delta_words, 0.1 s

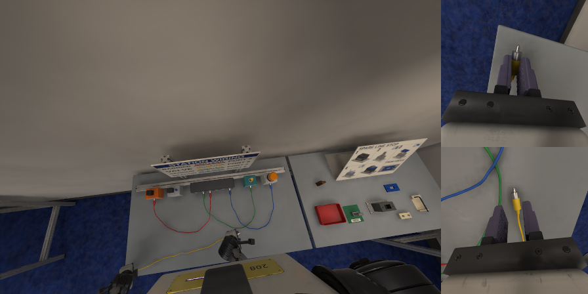R 90 966 -173, 31 95 9, 29 0 -96, 26. L -494 992 -345, -32 94 -7, -22 0 98, 13. Base. Camera 1033, 0 93 36, 100 0 0

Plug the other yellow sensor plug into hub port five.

R right 0 tipaway 0 L right 0 tipaway 0 close 13 B500500500
